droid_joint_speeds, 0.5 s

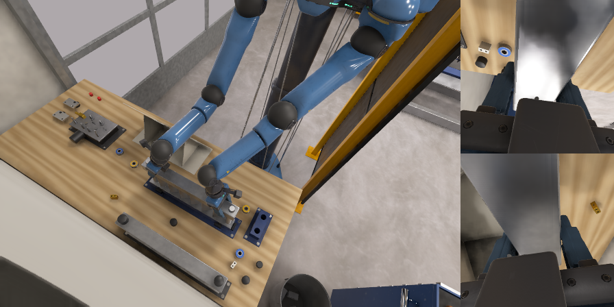R joints 4 33 61 -19 -92 -95, 624 -330 993, 0 -33 -94, 100 -1 0, 54. L joints -27 57 15 -19 -82 -59, 629 15 995, 1 35 -94, -100 1 0, 54. Torso joints 843. Base. Camera 925 110 1884, -51 -19 -84, -47 88 9

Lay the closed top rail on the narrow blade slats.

[0.00, 0.01, -0.03, 0.00, 0.03, 0.01, 0.61, 0.00, 0.06, -0.14, 0.00, 0.08, 0.02, 0.62, -0.005, 0.000, 0.000, 0.000]
